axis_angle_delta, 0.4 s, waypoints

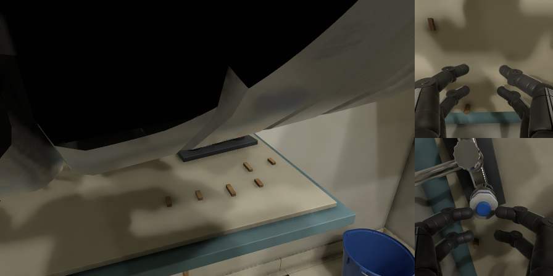R 596 98 133, 0 0 -100, -100 9 0, 26, tips 18 -21 131, 18 22 131, -18 21 131, -18 -22 131. L 465 298 138, 0 0 -100, 0 100 0, 42, tips 18 29 146, 18 -29 147, -18 -29 146, -18 29 147. Base. Camera -35 187 336, 89 -21 -41, -24 -97 -3

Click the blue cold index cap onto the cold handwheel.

right position: -0.1 0.0 0.1; rotation: 0.37 0.20 0.91 0.5; gripper: 1.3; thumb: 0.0 0.5 0.0; index: 0.0 -1.0 0.0; middle: 0.0 -0.8 0.0; ring: 0.0 0.8 0.0
left position: -0.1 -0.1 0.0; gripper: 4.2; thumb: 0.0 0.1 0.0; index: 0.0 0.0 0.0; middle: 0.0 0.0 0.0; ring: 0.0 0.0 -0.1
base: 0.0 0.0 0.0
